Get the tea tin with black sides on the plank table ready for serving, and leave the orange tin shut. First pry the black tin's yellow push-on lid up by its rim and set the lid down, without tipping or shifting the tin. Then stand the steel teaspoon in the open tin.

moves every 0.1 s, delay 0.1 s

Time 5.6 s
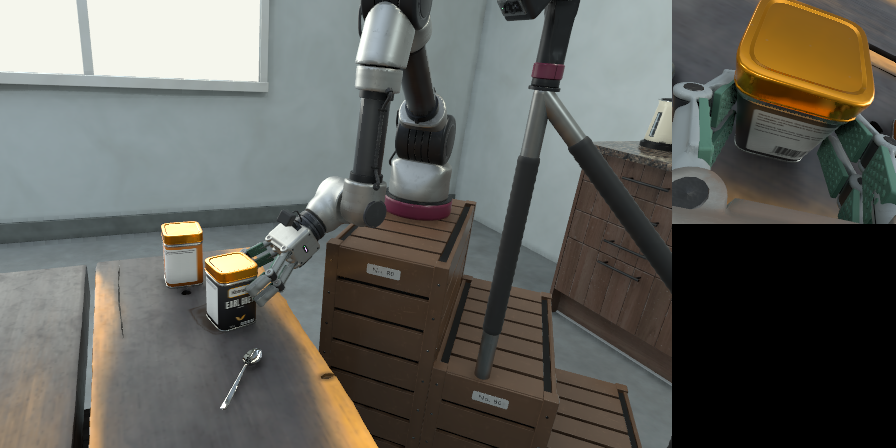C521 R467607449433556450440500580073

R502499501506501492500
R502499501506500492500
R502499501507499492500
R502499501506500493500
hold
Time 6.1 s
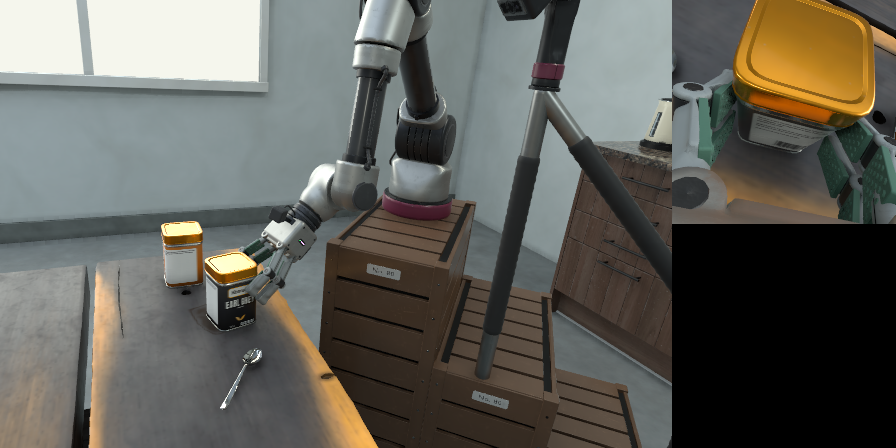C521 R467606449441568457441500581074

hold
R501498500500500500500
hold
hold
hold
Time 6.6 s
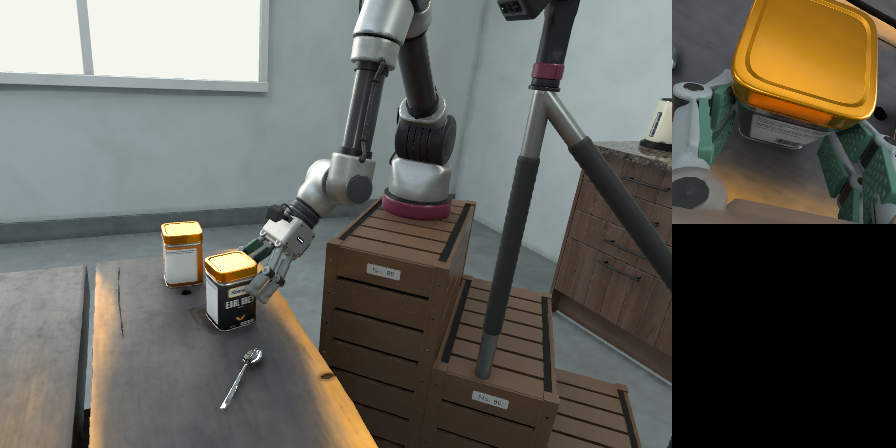C521 R467606449443571458441500581073

hold
R501499500500500500525
hold
hold
hold
hold
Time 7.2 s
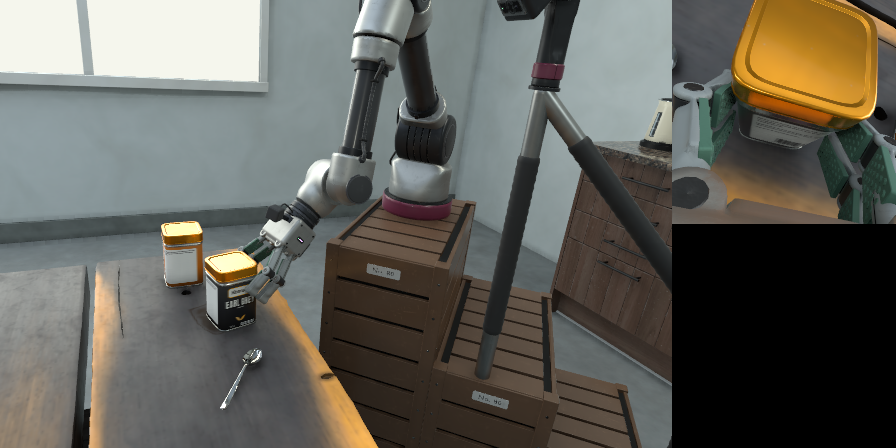C521 R467606449443571458441500581077

hold
hold
hold
R500496500
R497492497499500501500
R493485494497500504500
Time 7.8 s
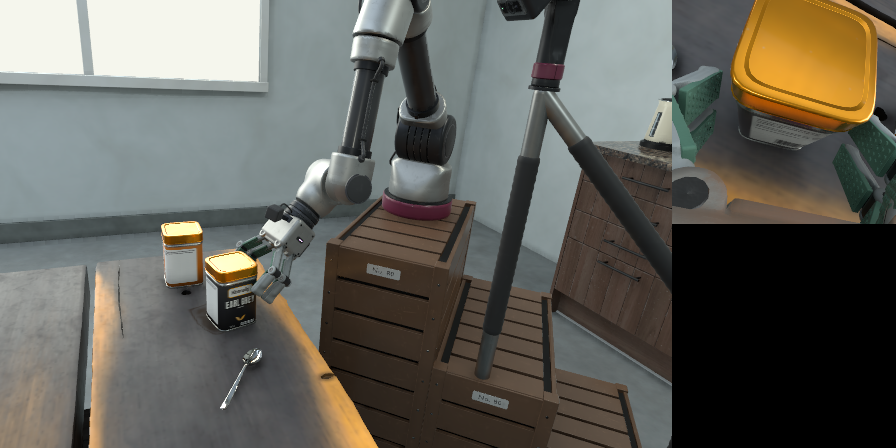C521 R467606449443571458441500581099

R489477490495500506500
R487473489494500507500
R488475490495500506500
R491480493496500505500
R494485495497500504500
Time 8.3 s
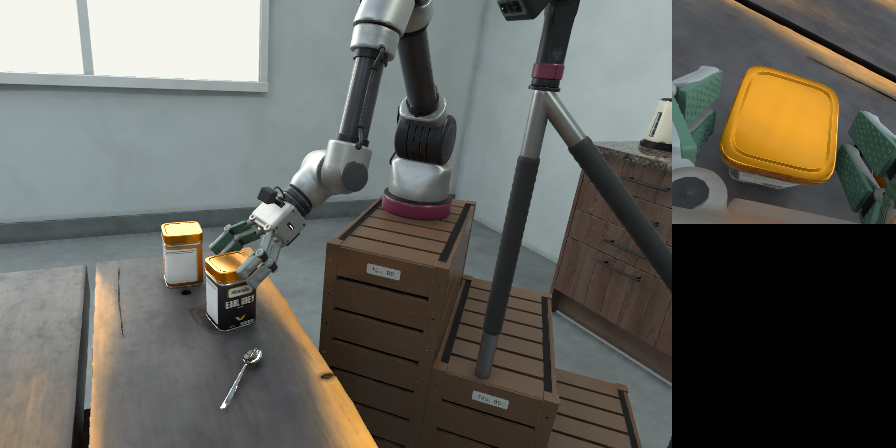C521 R460594444436561453441500581099

R496489496498500503500
R498493497499500502500
R499495499
R500497500499500501500
hold
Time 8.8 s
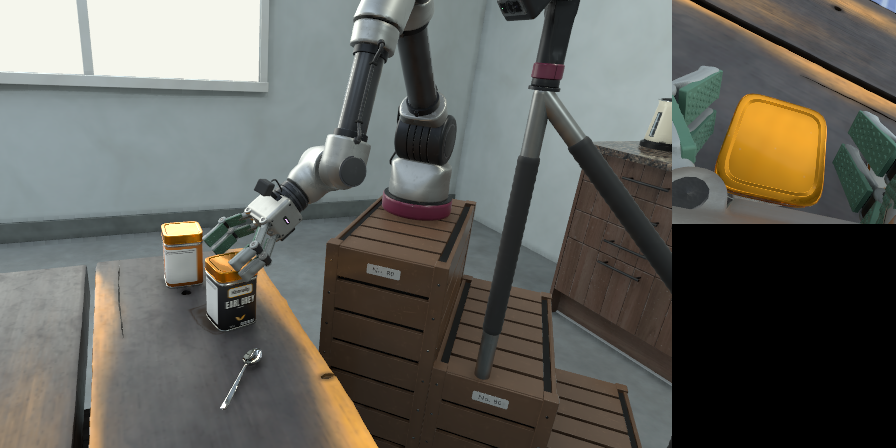C521 R458591443434558452441500581099

hold
R502498501500500500460
R502498501500500500460
R501498500500500500460
hold
